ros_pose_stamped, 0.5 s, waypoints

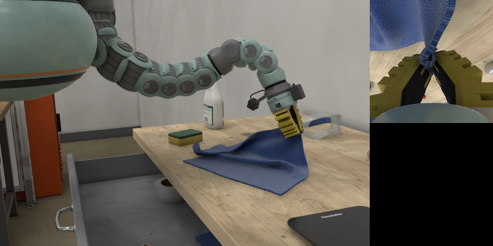R 401 -492 989, -6 -40 -91, 99 -10 -2, 2. Camera -608 -718 1233, 86 46 -21, 46 -89 -3
pose: {position: {x: 0.4007, y: -0.4920, z: 0.9887}, orientation: {x: 0.723, y: 0.658, z: -0.163, w: 0.132}}
gripper: {position: 0.0021}

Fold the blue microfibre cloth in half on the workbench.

pose: {position: {x: 0.2883, y: -0.5147, z: 0.9838}, orientation: {x: 0.612, y: 0.775, z: -0.104, w: 0.115}}
gripper: {position: 0.0025}
